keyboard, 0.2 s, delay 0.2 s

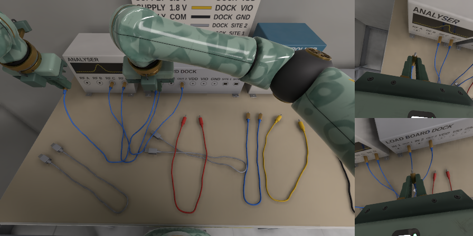R -62 325 352, 1 92 39, 100 -2 0, 11. L -338 329 367, -1 92 39, 100 1 0, 11. Base. Head 0 54. Camera 474, 0 80 59, 100 0 0

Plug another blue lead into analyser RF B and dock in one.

R> a7 f15 w13 x11 L> d12 f26 w21 x11
